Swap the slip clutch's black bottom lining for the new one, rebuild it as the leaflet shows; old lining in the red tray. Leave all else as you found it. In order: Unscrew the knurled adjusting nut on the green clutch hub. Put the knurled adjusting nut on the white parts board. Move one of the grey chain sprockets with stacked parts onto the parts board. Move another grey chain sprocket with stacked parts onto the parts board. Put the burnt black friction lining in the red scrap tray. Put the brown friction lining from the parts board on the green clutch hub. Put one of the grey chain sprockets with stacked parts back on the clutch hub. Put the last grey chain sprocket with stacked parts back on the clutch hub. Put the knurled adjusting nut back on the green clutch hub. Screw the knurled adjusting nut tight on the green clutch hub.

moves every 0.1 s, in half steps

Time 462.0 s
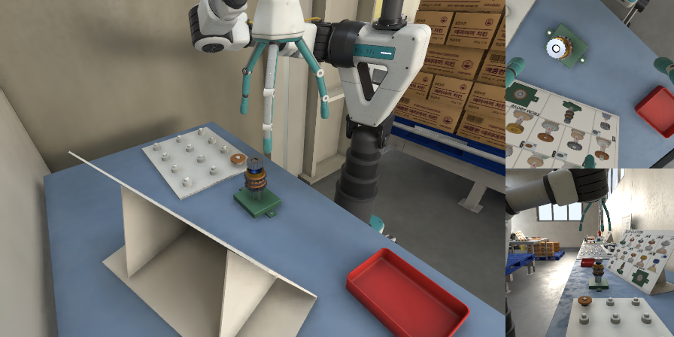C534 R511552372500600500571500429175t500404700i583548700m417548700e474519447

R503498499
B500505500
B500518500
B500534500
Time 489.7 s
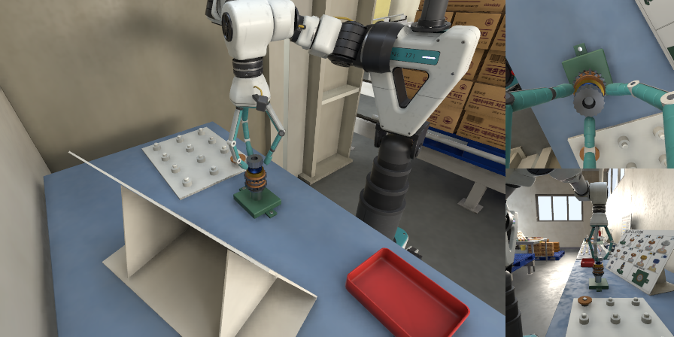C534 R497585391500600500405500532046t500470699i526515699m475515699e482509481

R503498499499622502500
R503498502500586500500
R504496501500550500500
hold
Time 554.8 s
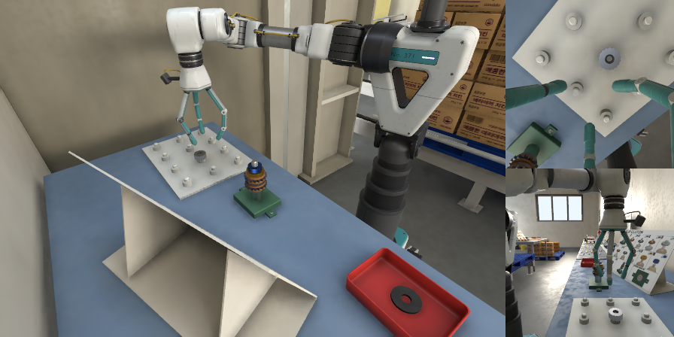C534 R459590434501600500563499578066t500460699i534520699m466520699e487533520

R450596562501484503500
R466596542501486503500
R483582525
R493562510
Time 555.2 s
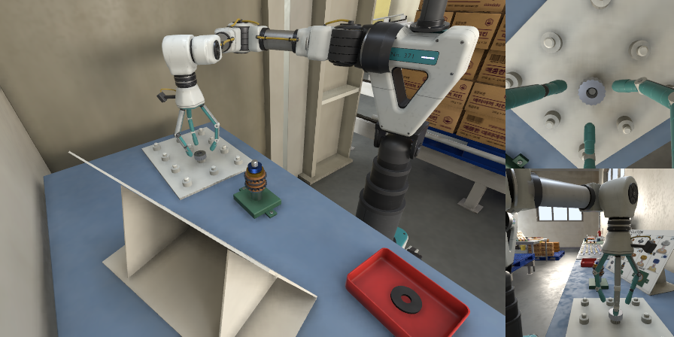C534 R452606443501600500557499582066t500460699i534520699m466520699e490537526

R501534503
hold
R504504501
hold
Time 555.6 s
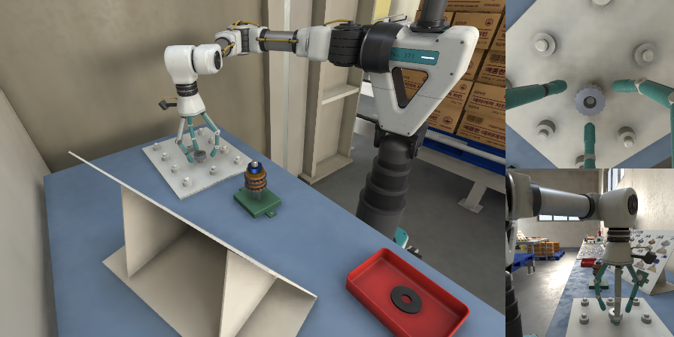C534 R452610443500600500556500583066t500460699i534520699m466520699e490539527

hold
hold
R501498498t500505500i496498500m505497500
Rt500511500i491495500m510495500
Rt500512500i490494500m510494500
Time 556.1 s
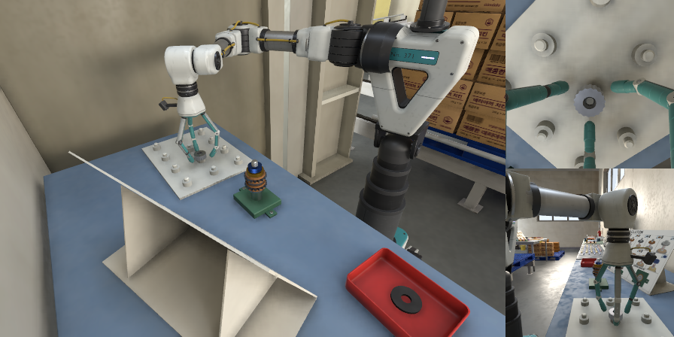C534 R452611443500600500556500583057t500465699i530518699m470517699e490539527

Rt500512500i490494500m510494500
Rt500510500i491495500m509495500
Rt500505499i494497499m507496499
Rt500511497i486492496m515491495
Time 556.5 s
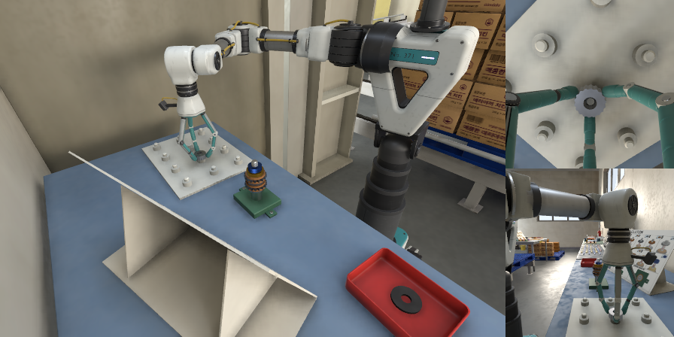C534 R452611443500600500556500583035t500476699i521512699m479512700e490539527

Rt500518493i477486491m524486490
Rt500519493i476486490m525485489
R503494499m525486490
R503480499m524485490
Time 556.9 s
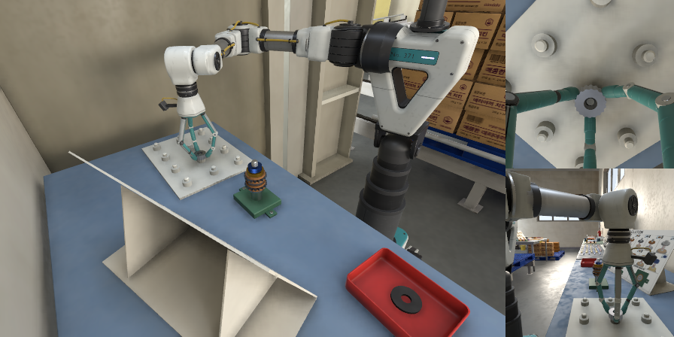C534 R452611443500600500556500583033t500478698i520512699m480512699e490539527

R504462498500498500500
R512430489500492500500t500517495i476486491e496480495
R523406477500484500500
R541390458500474500500
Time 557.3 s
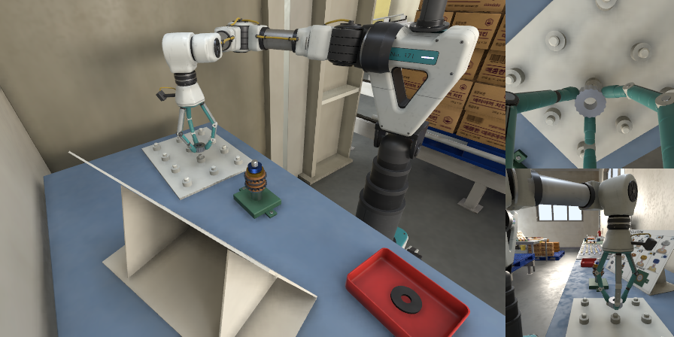C534 R453601441500600500552500585033t500478698i520512699m480512699e490536526

R559392439500466500500
R573404422500460500500
R581416410500456500500
R588430405500456500500e472462427
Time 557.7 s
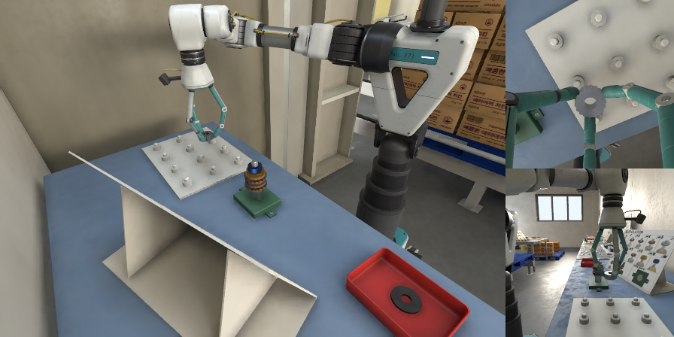C534 R464586429500600500533500595033t500478698i520512699m480512699e486531518

R593442401500456500500e474460419
R595452398500456500500
R598460397500456500500
R597470395501456498500
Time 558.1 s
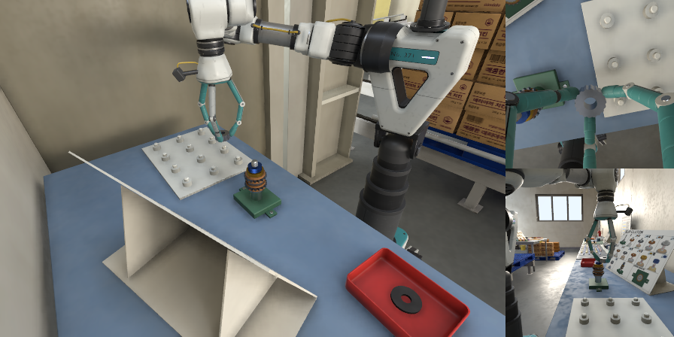C534 R478579413499600500509500600033t500478698i520512699m480512699e482525504

R597478395500456500500e483474398
R597492395498462499500e487476399
R592502403498470499500e491482404
R572516424e495490426
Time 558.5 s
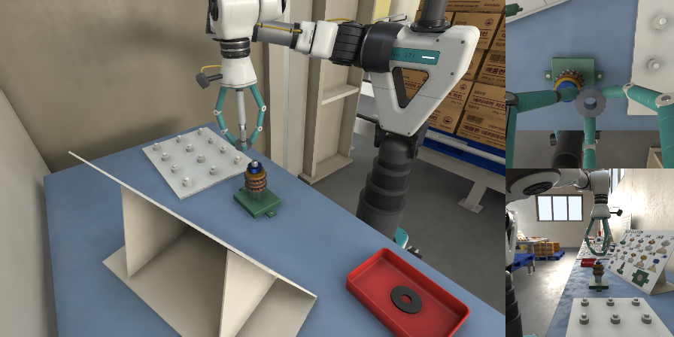C534 R493578396500600500489500599033t500478698i520512699m480512699e479521487

R551524448498490499500e494502452
R529520472
hold
hold
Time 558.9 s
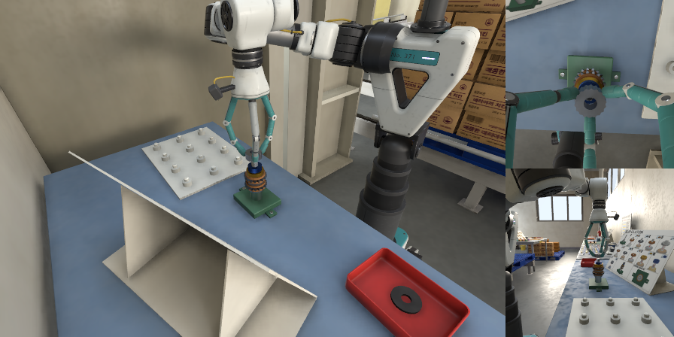C534 R497581391500600500486500599033t500478698i520512699m480512699e479520480

hold
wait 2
R503500499
R504502498i475486490m524485490
R504506498
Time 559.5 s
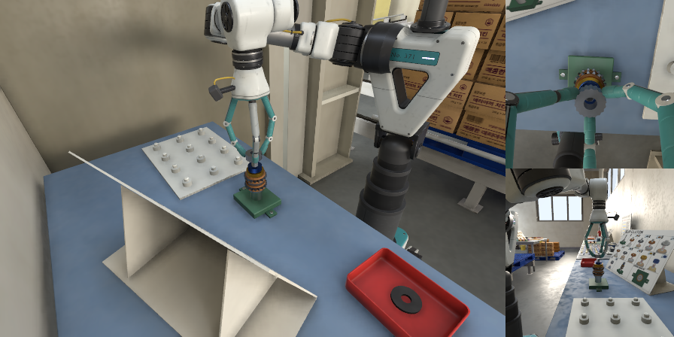C534 R497582391500600500486501599033t500478698i520512699m480512699e479521480

R504508498
R504510501
R504510501
R504510501
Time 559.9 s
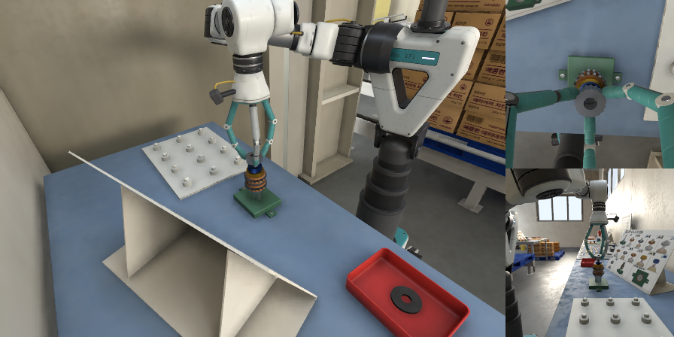C534 R498583391500600500486500599033t500478698i520512699m480512699e479522480

R503510499
R503510499
R503510499
R503506499
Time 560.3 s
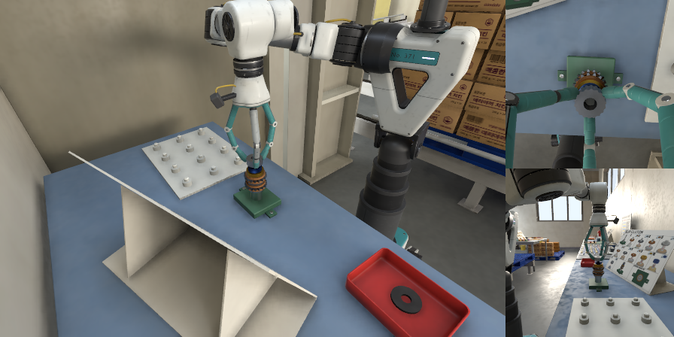C534 R498585391500600500486500599033t500478698i519512698m480512699e478523480

R503496499
hold
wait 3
Rt500516496i476485490m525485490
hold
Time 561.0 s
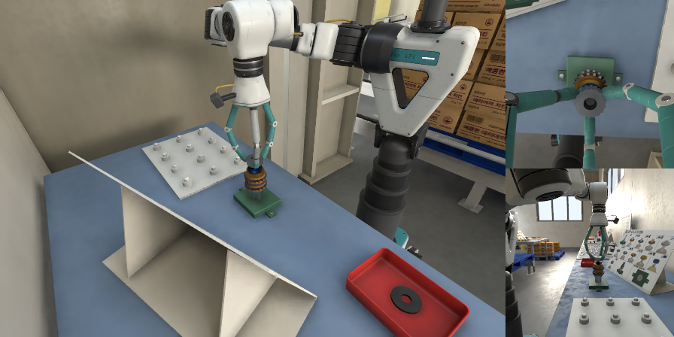C534 R498585391500600500486500599033t500478698i520512698m480511699e478523480

R503498499500508500500
R502500497500520500500
R502500497502542501500
R502500497502566501500
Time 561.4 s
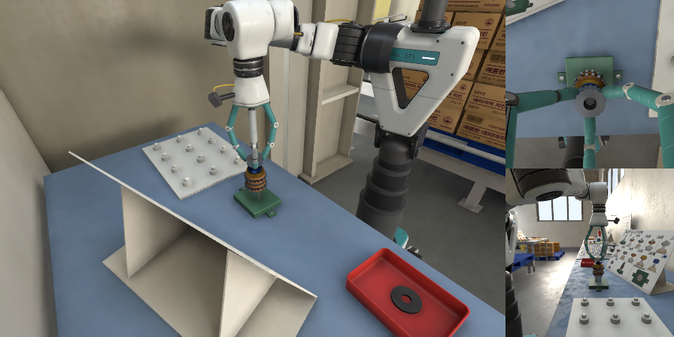C534 R498585391500600500503500600033t500478698i520511698m480512699e478522480

R501500498500598500500e502492504
R501500498500624500500
R501498498499644502500
R501500498500652500500e504484505
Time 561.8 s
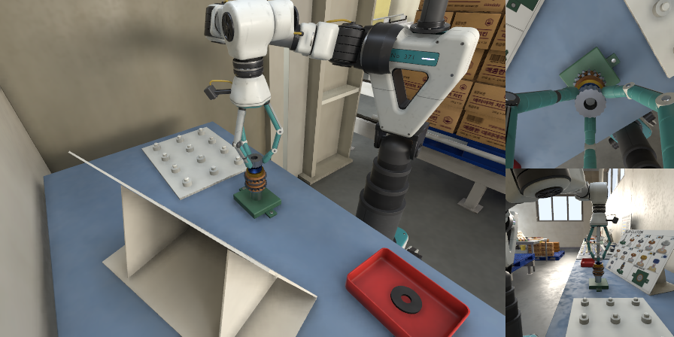C534 R498585391500600500560500580033t500478698i520512699m480512699e479521480

R500500500500656500500
R500500500500658500500
R500500500500658500500e504484508
R500500500500658500500
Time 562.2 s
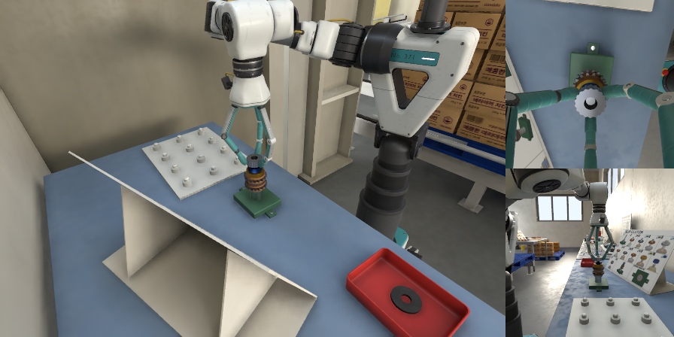C534 R497585391500600500600500508033t500478698i521511699m481512699e479518481

R500500500500658500500m523483491
R502498501500658500500e504484508
R502500501502658501500
R502500501502658501500i473487490m522483491e505480506
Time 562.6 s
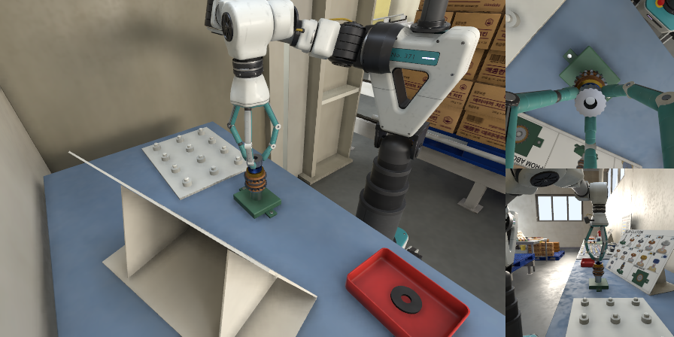C534 R497585391500600500572500430033t500478699i521511699m481512699e480515481

R502500501502658501500
R502500501500658500500e507478507
R502500501500658500500
R503500502499658502500
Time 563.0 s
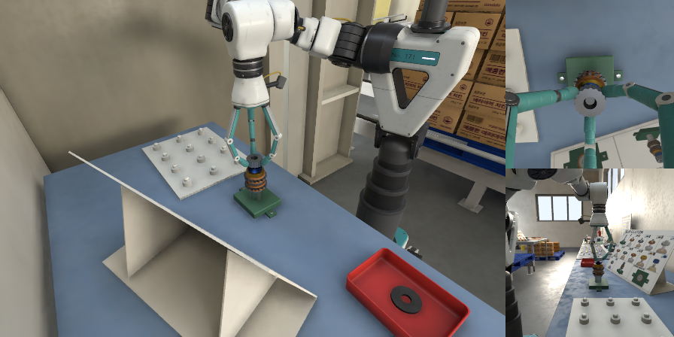C534 R498585391500600500494500400033t500477699i521511698m481511699e481511481

R503500502499658502500e507482505
R503500502500656500500
R504498501500656500500
R503500499500656500500e508478503
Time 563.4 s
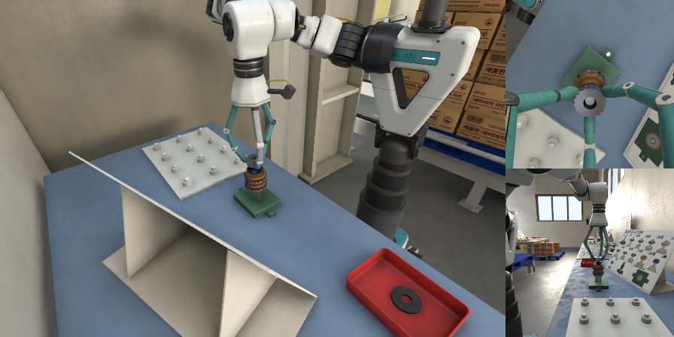C534 R498585391500600500421500439033t500477699i520511698m480511699e482508482

R503500499500656500500
R504500498500656500500
R504500498500656500500e509478501
R504500498500656500500
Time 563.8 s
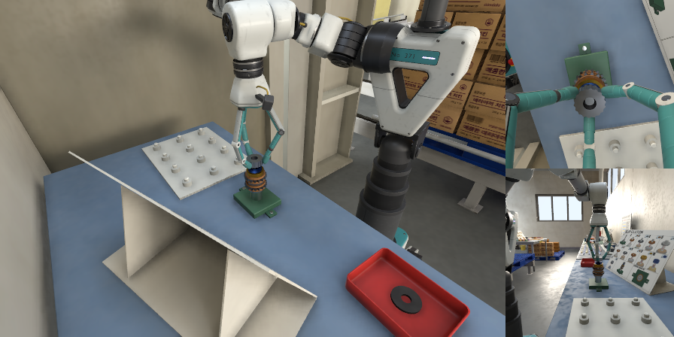C534 R498585391500600500402500519033t500477699i520511698m480511699e484505481

R504498498500638500500
R504498498499612502500e509480501
R503500499502574501500
hold
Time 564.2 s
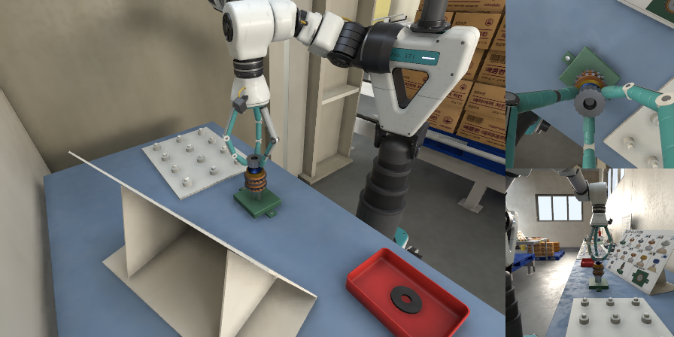C534 R498585391500600500429500571033t500478699i520512698m480511699e485501481

R503500499500516500500
hold
hold
hold
R503498499500494500500t500510497i485492495m515490495
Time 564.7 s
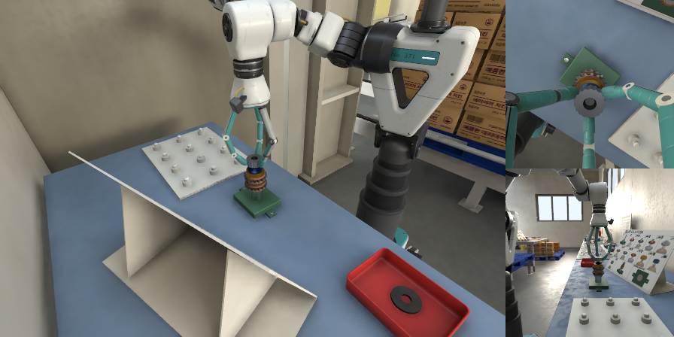C534 R498585391500600500432500574033t500478699i519512698m480511699e485500481

R501496498500484500500t500502499i497498499m503498499
R500496500500462500500t500499500i501500500m499500500
R503496499499436502500t500499500i501500500m499501500
R503496499499402502500t500498500i502500500m499501500e492520504
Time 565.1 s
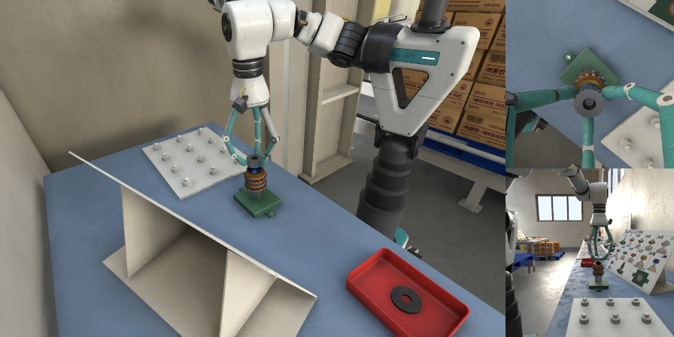C534 R498585391500600500421500562037t500475699i521513699m477511699e485502481

R503496499500374500500t500498500i503501500m499502500
R502498501502354501500t500497500i503501500m499502500
R502498501502346501500m499502500e488530504
R502498501500342500500t500498500i502501500
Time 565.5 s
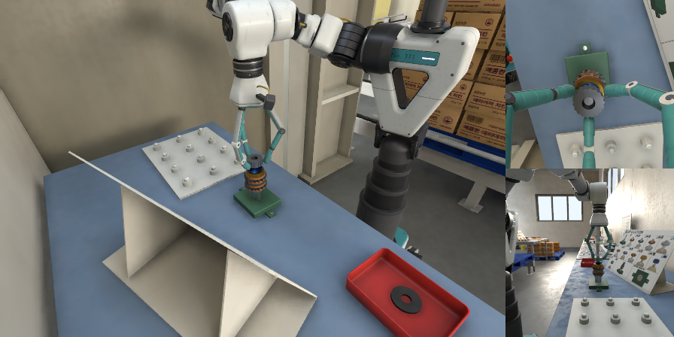C534 R497585391500600500400500494043t500472699i524514699m475513699e483505481

R504496501500342500500m499501500e491526503
R504498501500342500500t500499500i501501500m499501500
R503498499500342500500t500499501i501500501e493520503
R503498499500342500500i501500501
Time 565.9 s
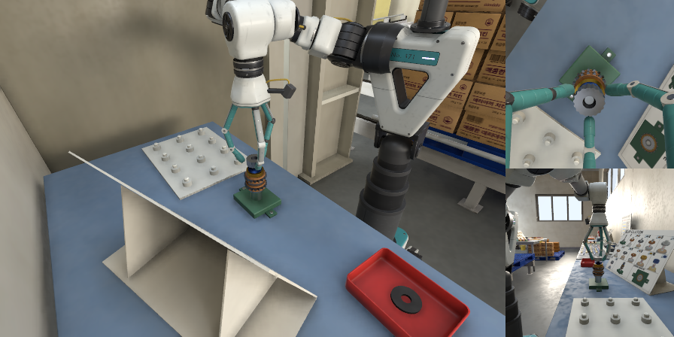C534 R497585391500600500440500420046t500471699i525515699m474514699e482509482

R503498499500342500500
R503498499500342500500e492526497
R503498499502342501500
R503498499500342500500
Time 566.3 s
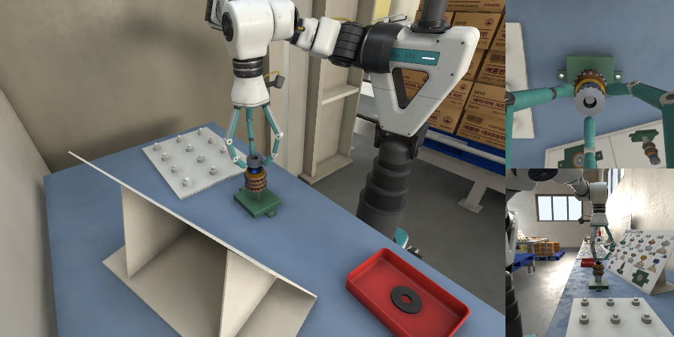C534 R497585391500600500522500402047t500470700i526515700m474514699e481513481

R504498501500342500500e494520501
R503498502500342500500
R503498499500342500500
R503498499500342500500e494524498
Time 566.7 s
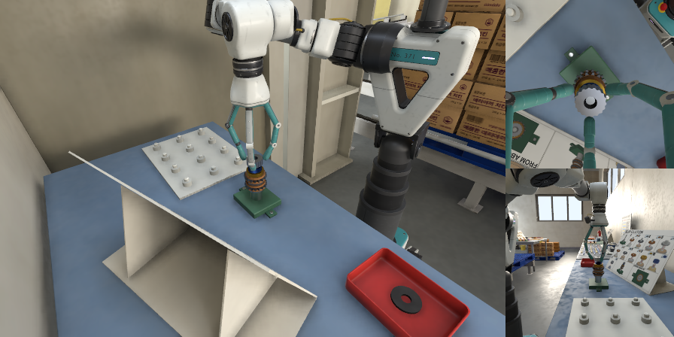C534 R498585391500600500588500453047t500470700i526515700m474514699e480516481

R503498499502342501500
R503498499500342500500e496518499
R504496501500342500500
R504498501500342500500
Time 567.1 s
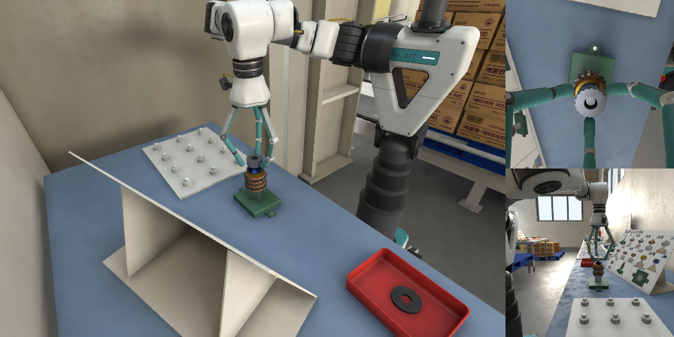C534 R497585391500600500593500537047t500470700i526515700m474514699e479519480

R503498499500342500500e494516501
R503498499500342500500
R503496499499346502500
R504496501500368500500
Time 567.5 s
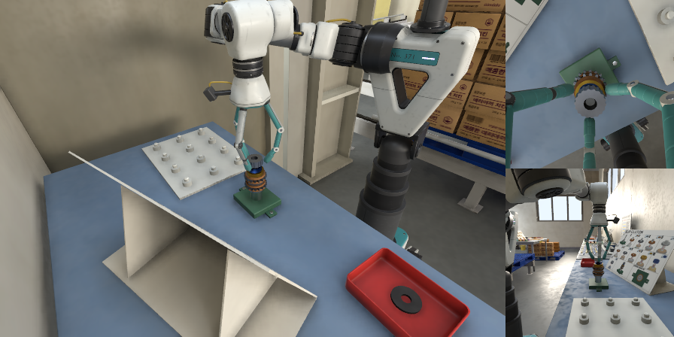C534 R497585391500600500523500597047t500470700i526515700m474514699e478522480

R503498502500396500500e498514503
R503498499500434500500
hold
hold
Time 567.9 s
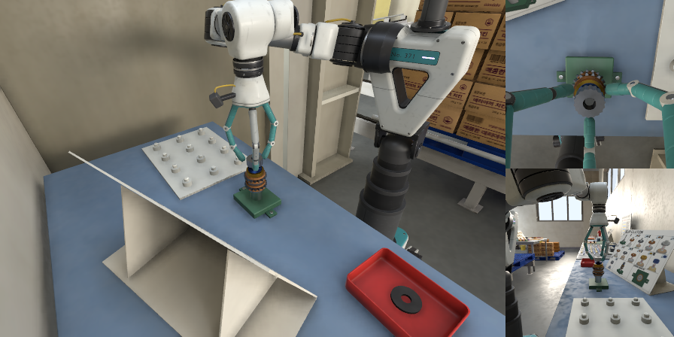C534 R497585391500600500487500599047t500470700i526515700m474514699e478523480

R503498499500496500500
hold
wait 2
R504498501500504500500t500506500i495498500m505498500
R504498501500508500500m509495500
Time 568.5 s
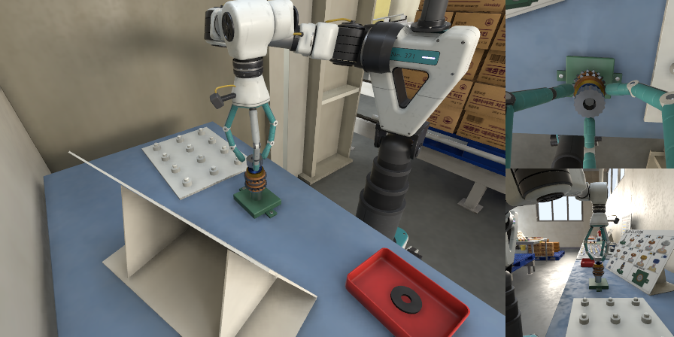C534 R497585391500600500486500599044t500472700i525514700m475514699e478523480

R504498501500516500500t500506500i495498500m504498500
R502498501500528500500t500505500i496497500m499500500
R502498501500548500500t500502499i498499499m502498499
R502498501500572500500t500510497i489494496m513492496e502492508
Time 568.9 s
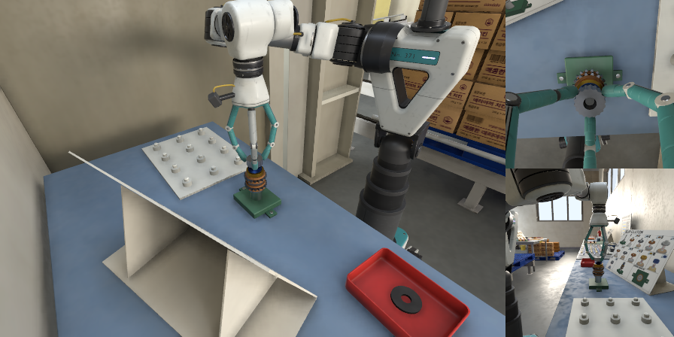C534 R498585391500600500499500600037t500476700i521512700m478513700e478523480

R502498501499604502500t500516495i481490493m521487493
R503498499499630502500t500516495
R503498499499646502500
R503496499500654500500
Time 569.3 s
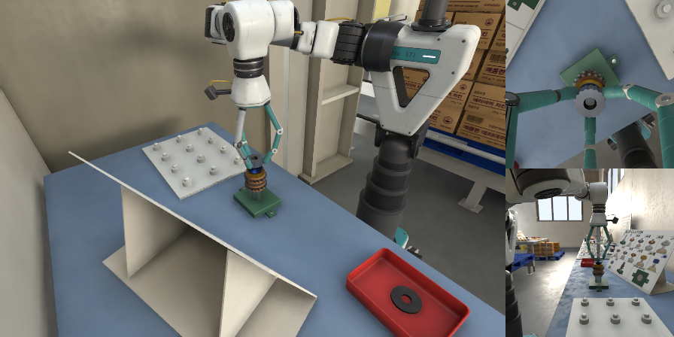C534 R498585391500600500558500582034t500478699i520512699m480513699e479521481

R503496499500656500500t500514496
R503496499500658500500e507474505
R503496499500658500500
R503496499500658500500
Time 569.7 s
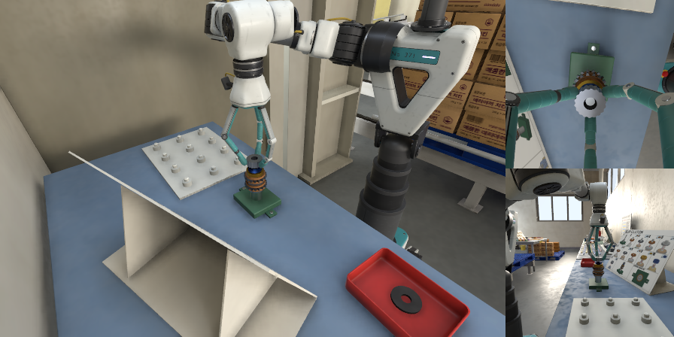C534 R497585391500600500600500510034t500478699i520512699m480513699e479518481

R503496499500656500500e507476505
R503498499500656500500
R503496499500656500500i481491494m518487493
R503496499500658500500t500515496i479491494m519486493e505482506
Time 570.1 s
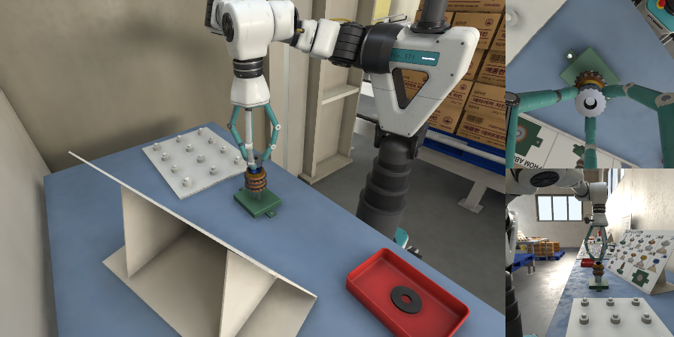C534 R498585391500600500573500432034t500477699i521512699m480513699e480515481

R503496499500658500500t500517495i476489492m522484492
R503496499500658500500t500519493i474488490m524483490
R503498499500658500500t500521493i473487489m525483489e506482502
R501498498500658500500i473487490
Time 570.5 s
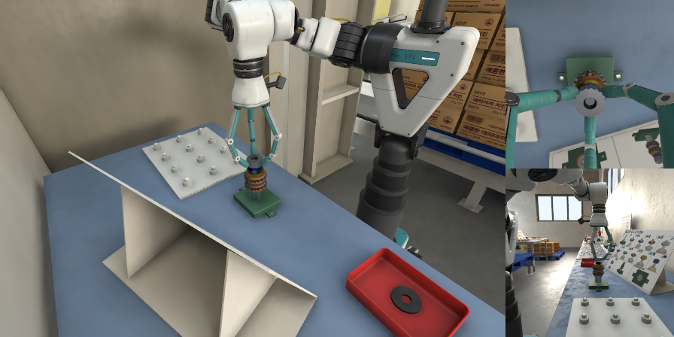C534 R498585391500600500496500400033t500477699i520512699m480512699e481512482

R501496498500658500500e508476503
R501496498500658500500
R501496498500658500500
R501496498500658500500e508480503
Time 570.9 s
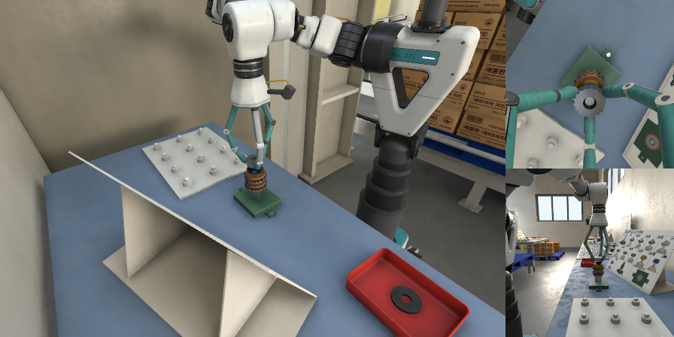C534 R498586391500600500421500438033t500477699i520511699m480511699e482508482

R501496498500656500500
R503496499502656501500e510472502
R502496501500656500500
R502496501500654500500
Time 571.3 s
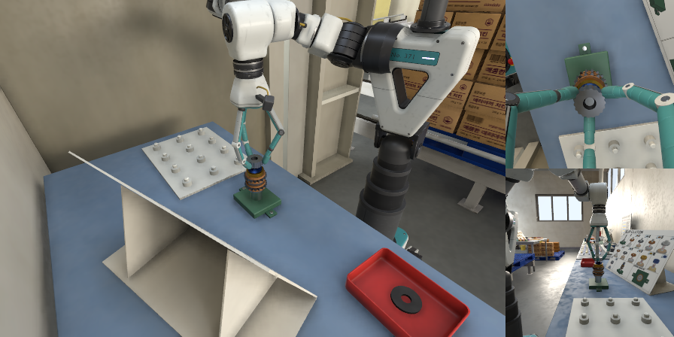C534 R498586391500600500402500518033t500477699i519512699m480511699e484504481

R502496501499636502500e509478504
R502496501500610500500t500517495i478490492m523487492
R502496501502570501500t500515496i481491494m520489493
R503496499500538500500t500518495i478490493m523487492
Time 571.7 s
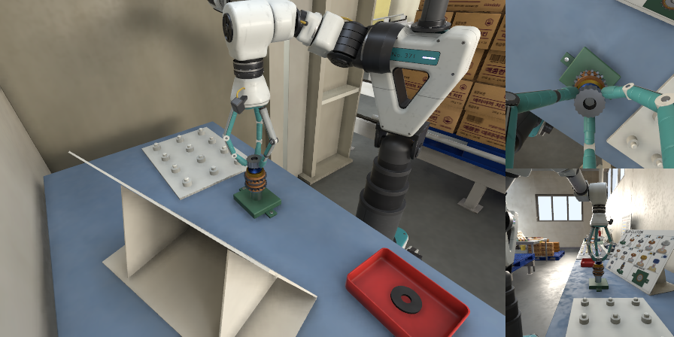C534 R498586391500600500433500574033t500477699i519512699m479512699e485501482

Rt500515496i481491494m521488493
Rt500518495i478489492m523486491
Rt500515496i481490494m521488493
Rt500514496i482491494m520489493
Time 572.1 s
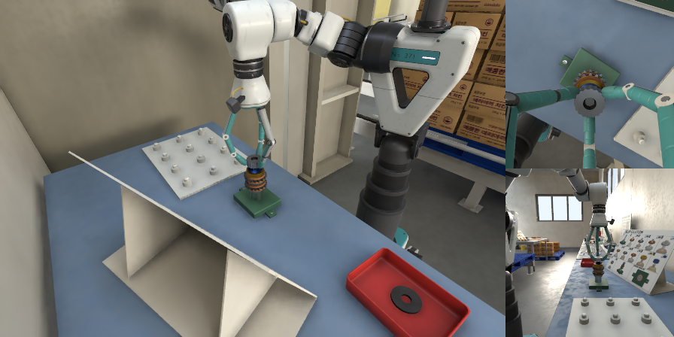C534 R498586391500600500438500579033t500477699i519512699m479512699e485501481

R502496501500496500500t500507498i491496497m510494497
R502496501500490500500t500501500i499500500m501500500
R502496501500474500500t500499500i501500500m499501500
R503498499500452500500t500499500i502501500m499501500
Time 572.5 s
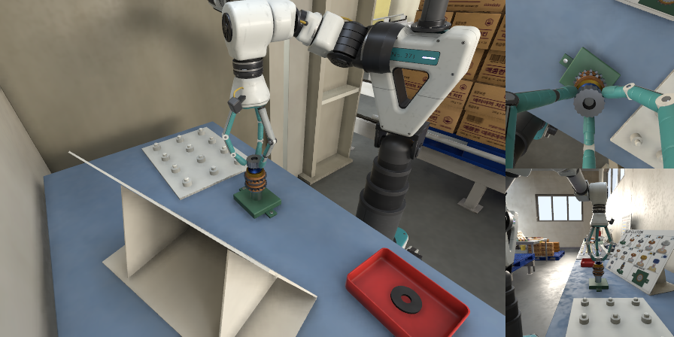C534 R497585391500600500432500574037t500475699i520513699m477512700e485501482

R503498499500418500500t500498500i502501500m499501500e493516503
R504498501500386500500t500498500i503501500m498501500
R504498501500360500500t500497500i503502500m497502500
R504498501500348500500e489528502
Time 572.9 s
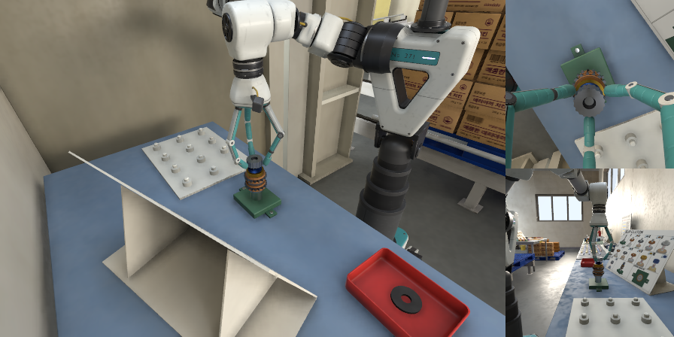C534 R498585391500600500402500522043t500472699i524515699m475514700e484504482

R503498499500342500500i502501500
R503498499499340502500t500499500e492524502
R503498499499340502500i501500500
R503498499500340500500t500499500i501500500
